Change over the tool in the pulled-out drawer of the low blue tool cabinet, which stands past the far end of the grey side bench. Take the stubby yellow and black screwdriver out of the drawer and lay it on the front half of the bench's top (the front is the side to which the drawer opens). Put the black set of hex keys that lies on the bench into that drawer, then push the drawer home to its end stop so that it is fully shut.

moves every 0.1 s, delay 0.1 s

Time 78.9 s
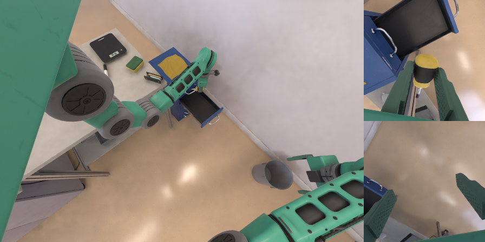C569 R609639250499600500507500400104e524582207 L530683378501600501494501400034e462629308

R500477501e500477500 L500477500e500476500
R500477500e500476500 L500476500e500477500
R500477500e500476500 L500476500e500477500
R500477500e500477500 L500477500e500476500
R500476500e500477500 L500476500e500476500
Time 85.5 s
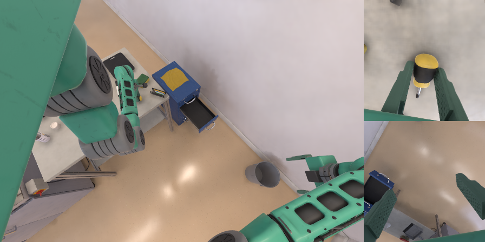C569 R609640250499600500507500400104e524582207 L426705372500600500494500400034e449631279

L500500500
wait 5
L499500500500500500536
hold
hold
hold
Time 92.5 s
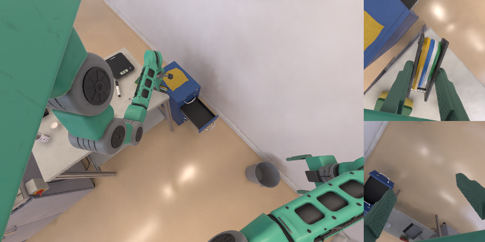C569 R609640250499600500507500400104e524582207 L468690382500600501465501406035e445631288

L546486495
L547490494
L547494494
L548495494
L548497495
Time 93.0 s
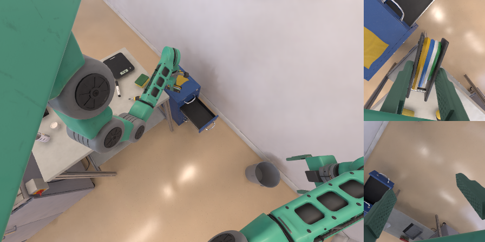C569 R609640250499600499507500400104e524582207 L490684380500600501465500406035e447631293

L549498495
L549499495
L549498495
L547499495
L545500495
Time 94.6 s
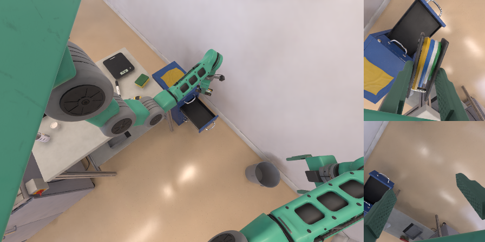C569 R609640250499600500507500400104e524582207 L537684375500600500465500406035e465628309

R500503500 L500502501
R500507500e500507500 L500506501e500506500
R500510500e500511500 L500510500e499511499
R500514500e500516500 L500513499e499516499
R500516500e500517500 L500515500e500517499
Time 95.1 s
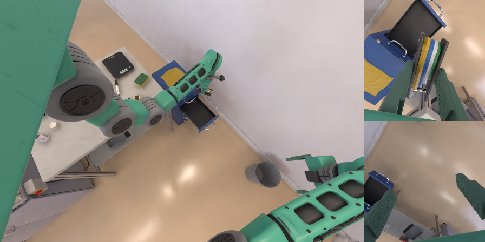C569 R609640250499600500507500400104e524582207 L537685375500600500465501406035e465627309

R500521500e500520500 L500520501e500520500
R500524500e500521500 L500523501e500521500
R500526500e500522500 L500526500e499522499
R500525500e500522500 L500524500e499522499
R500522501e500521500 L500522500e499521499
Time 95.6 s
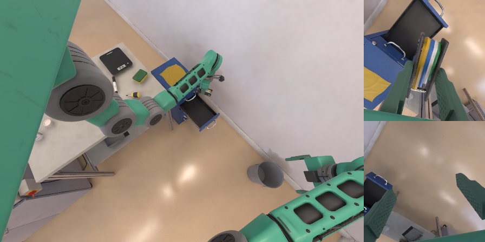C569 R609642250499600499507500400104e524581207 L537686375500600500465500406035e465627309

R500522501e500521500 L501520501e500521500
R501521501e500521500 L501521500e500522499
R500523500e500523500 L500522500e499523499
R500522500e500524500 L500522500e499523499
R500522500e500524500 L500522500e499523499
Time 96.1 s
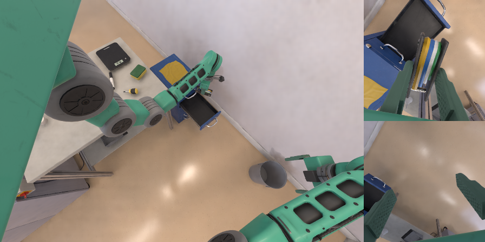C569 R609642250499600500507500400104e524581207 L537686375500600501465501406035e465626309

R500523500e500524500 L500523500e500524500
R500524500e500523500 L500524500e499524499
R500524500e500523500 L500522501e500523500
R500522500e500522500 L500520501e500522500
R500520500e500522500 L500520500e500522500
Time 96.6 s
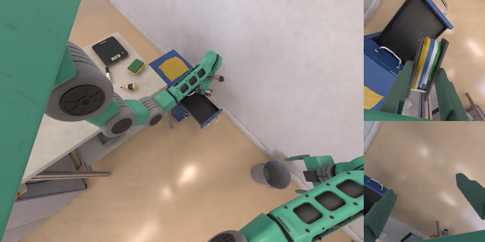C569 R609642250499600500507500400104e524581207 L537686375500600501465501406035e465627309

R500521500e500522500 L500521500e499522499
R500522500e500522500 L500521500e500521499
R501522501e500522500 L500521500e500522500
R500523500e500523500 L501523500e500523500
R500523500e500522500 L500523500e500523500
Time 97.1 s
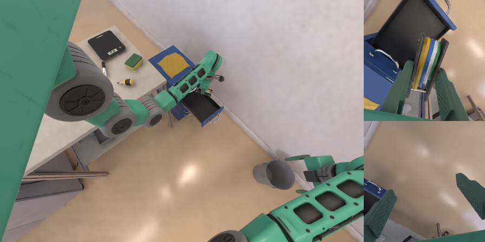C569 R609642250499600500507500400104e524581207 L537686375500600501465501406035e465626309

R500523500e500522500 L500522500e500522500
R500522500e500522500 L500521501e499522499
R500521500e500522500 L500521501e500521500
R500521500e500521500 L500520500e500521500
R500521501e500521500 L500520500e500521499
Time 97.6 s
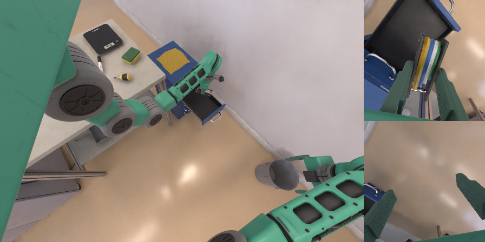C569 R609642250499600500507500400104e524581207 L537686375500600500465501406035e465627309

R500520500e500521500 L501519500e500521499
R500521500e500521500 L501520501e500521500
R501521500e500521500 L501521500e500521500
R500521500e500522500 L500521500e499522499
R500521500e500522500 L500521500e499522499
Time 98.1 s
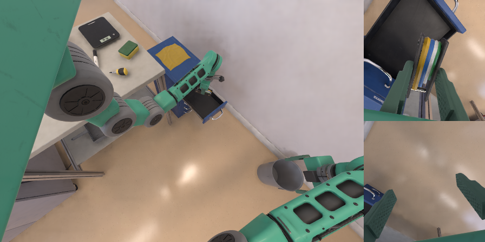C569 R609642250499600500507500400104e524581207 L537686375500600500465501406035e465627309

R500523500e500522500 L500521500e499522499
R500523501e500522500 L500521500e499522500
R500522501e500523500 L500522500e499522499
R500522500e500523500 L500522501e500522500
R500523500e500523500 L500523501e500523500
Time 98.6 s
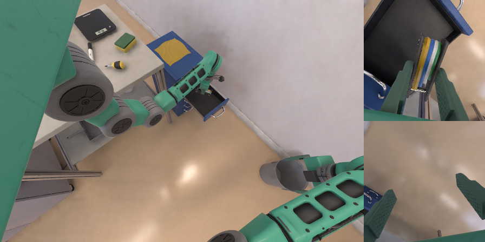C569 R609642250499600500507500400104e524581207 L537686375500600501465501406035e465627309

R500523500e500522500 L500522500e500523500
R500521500e500521500 L500520500e499522499
R500520500e500520500 L500518500e500520499
R500520500e500521500 L500519500e500520500
R501520500e500521500 L500521500e500521500
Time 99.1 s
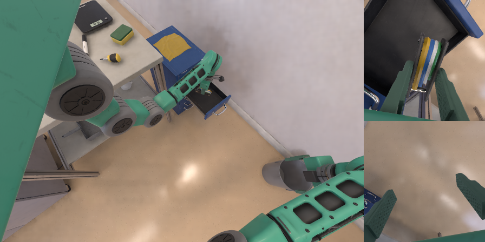C569 R609642250499600500507500400104e524581207 L537686375500600501465501406035e465627309

R500520500e500522500 L501520500e500522500
R500517500e500521500 L501516500e500521500
R500513501e500518500 L501512501e500518500
R501509501e500512500 L500509501e500513500
R500506500 L500505501
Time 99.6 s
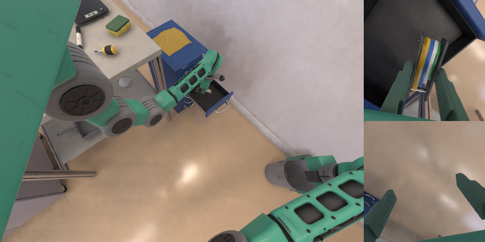C569 R609640250499600500507500400104e524581207 L537684375500600501465501406035e465627309

R500503500 L500502500
hold
hold
hold
L504501503
L508503506
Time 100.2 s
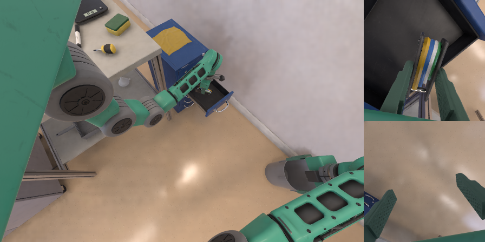C569 R609640250499600500507500400104e524582207 L537685375500600500465501406035e465628309

L513507510
L516511512
L516516511
L514520509501500499500
L510523507
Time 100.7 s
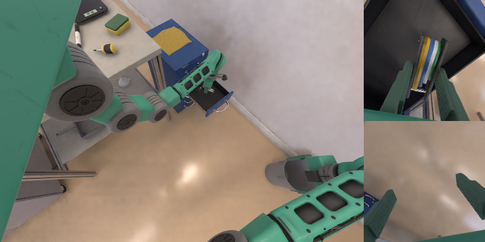C569 R609640250499600500507500400104e524582207 L543689379500600500465500406035e471625314

L507526505
L505526504
L504526503
L502523502
L501520501
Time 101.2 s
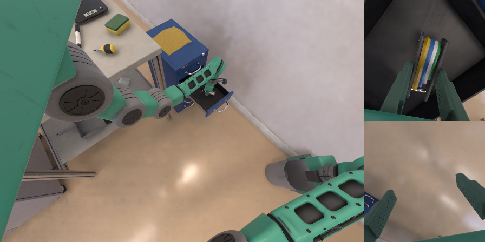C569 R609640250499600500507500400104e524582207 L547702382501600501465501406035e475624317

L501515501
L500510500
L501504501
L500502500
hold
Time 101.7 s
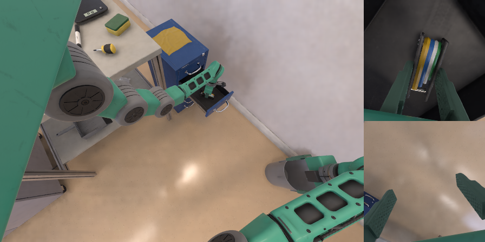C569 R609640250499600500507500400104e524582207 L547709382501600501465501406035e476624318

hold
hold
L500501501
L500503501
L500504500
L500503500
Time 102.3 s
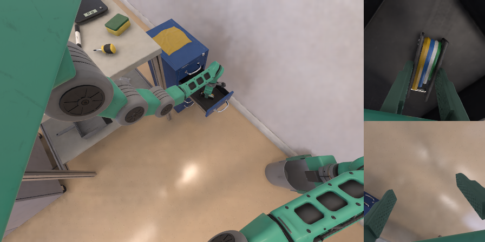C569 R609640250499600500507500400104e524582207 L547710382501600501465501406035e476624319

L500502500
L500502500
L500499500
hold
hold
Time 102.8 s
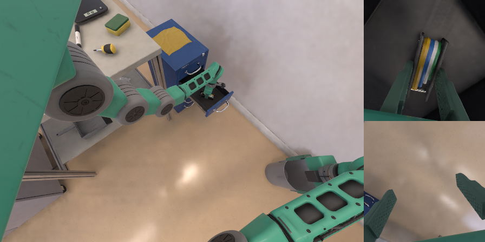C569 R609640250499600500507500400104e524582207 L547710382501600501465501406035e476623319

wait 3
L500500501500500500534
hold
hold
L500500500
hold
hold
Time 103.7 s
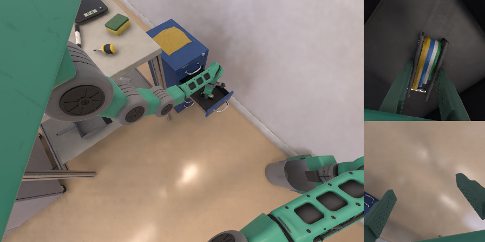C569 R609640250499600500507500400104e524582207 L547710382501600501465501406041e476623319

hold
hold
hold
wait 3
L500496500
L500492500
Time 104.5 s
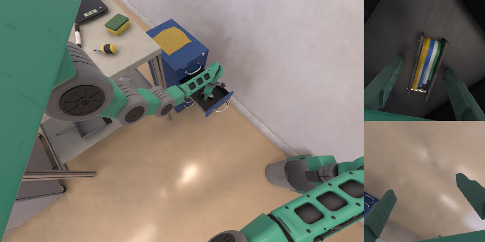C569 R609640250499600500507500400104e524582207 L547710382501600501465501406069e476624319

L500487500
L500484499
L501478499
L501475498500500500460
L501472496500500500460
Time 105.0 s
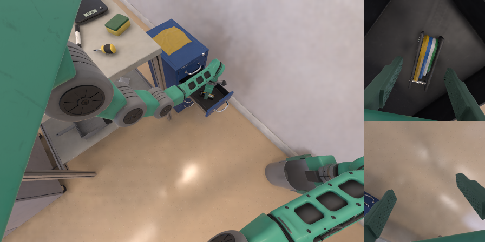C569 R609640250499600500507500400104e524582207 L547703382501600501465501406069e475624317

L501470494500500500460
L502470492502499501500
L503471490504498501460
L504473486507497501460
L505476483510496500460
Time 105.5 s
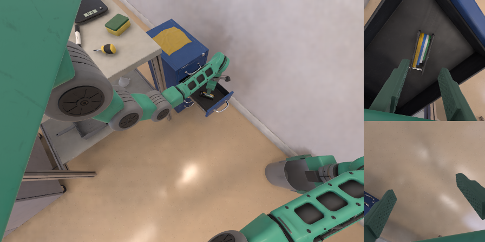C569 R609640250499600500507500400104e524582207 L548689379501600504466504406044e473625314

L506481479512495501465
L507485477514495501500
L507489476515494501500
L506492475516494501500
L506495475518493501500
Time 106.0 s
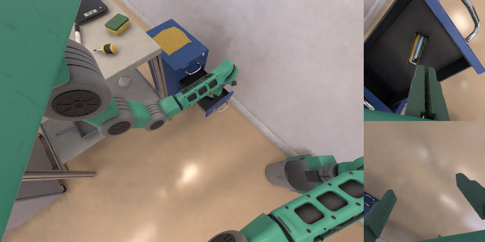C569 R609640250499600499507500400104e524582207 L551679369499597525474524406000e468628304

L506497474519493501500
L507500474518493500500
L507503474518493500500
L506506475518493501500
L506508475517493501500
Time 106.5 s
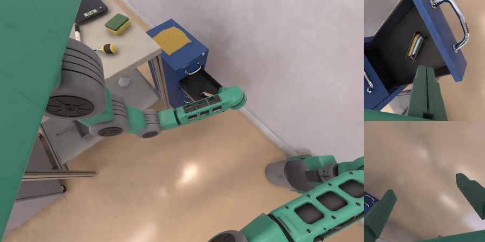C569 R609640250499600499507500400104e524582207 L554678356493585553485551416000e465630296

L505510476515494501500
L505513477514495500500
L504517478513495500500
L504520480510496500500
L503523483507497501500
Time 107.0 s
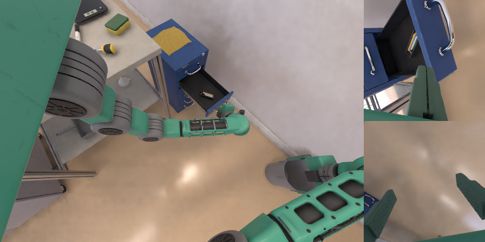C569 R609640250499600499507500400104e524582207 L556683344486568572492572431000e469630292

L502524486505498501500
L501524490
L500524494
L498522498
L496519501
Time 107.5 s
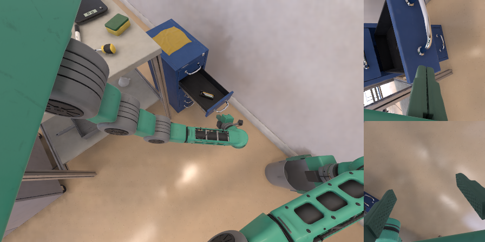C569 R609640250499600500507500400104e524582207 L557695337482561577493577437000e476629290

L496515503
L496512504
L497508505
L497505504
hold
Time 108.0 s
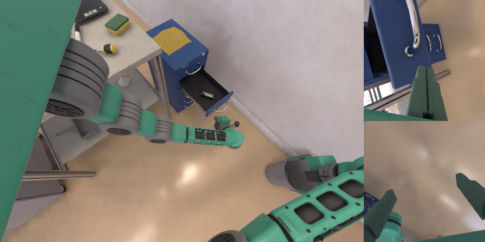C569 R609640250499600500507500400104e524582207 L555702339482562577493577437000e477629290

hold
L500500500
hold
hold
L498500503500500499500
L495500506
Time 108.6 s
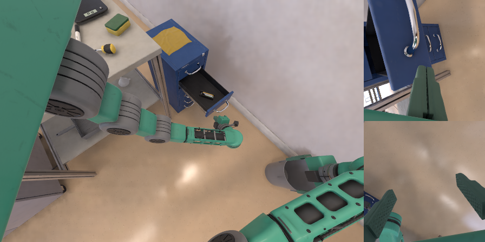C569 R609640250499600500507500400104e524582207 L555702339483562577493577436000e476629291

L493500509
L494500509
L494500509
L494500508
L494500507
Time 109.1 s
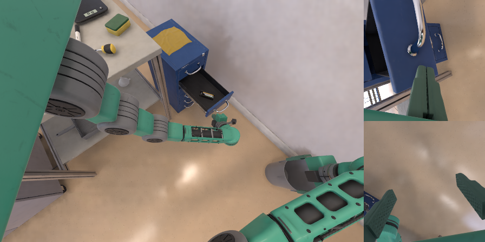C569 R609640250499600500507500400104e524582207 L552703343483562577494577436000e473631291

L493501508
L493500509
L492499511
L490500512
L487500516501500500500
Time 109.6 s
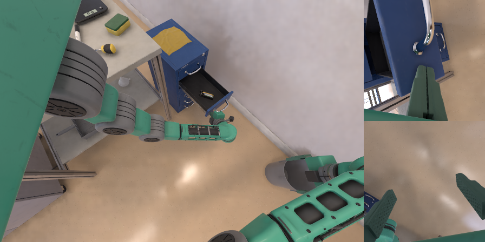C569 R609640250499600500507500400104e524582207 L549703347483562577494577436000e469632292

L485500519
L484500521
L483500522
L482500522
L481500523
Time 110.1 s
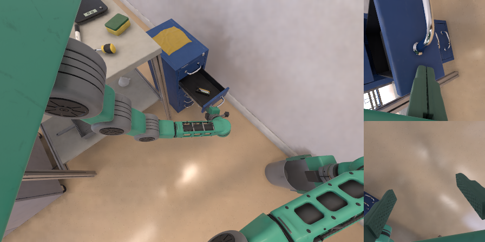C569 R609640250499600500507500400104e524582207 L543703355484562577494577437000e463633293

L481500524
L480500524
L480500524
L481500523
L481501524
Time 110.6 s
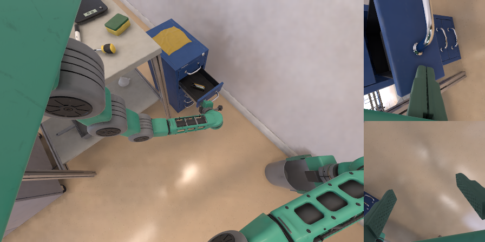C569 R609640250499600500507500400104e524582207 L534703365484562577494577437000e455634293

L481500523
L480500523
L480500523
L481500523
L481499523
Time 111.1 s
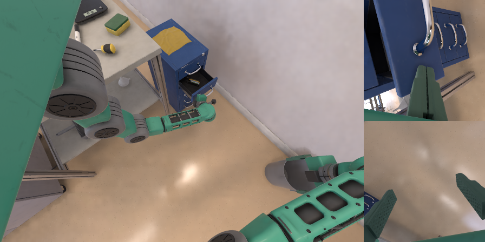C569 R609640250499600500507500400104e524582207 L525703376484562577494577437000e450635293

L481499523
L481499523
L482500523
L483500522
L483500521
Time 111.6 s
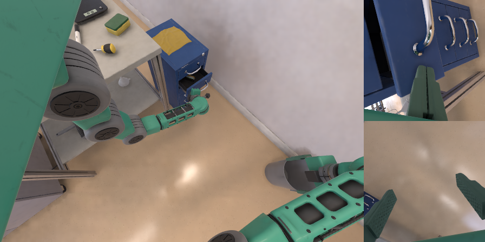C569 R609640250499600500507500400104e524582207 L516703386484562577494577437000e447635292

L485499519
L486499517
L488499515
L489499513
L491499511
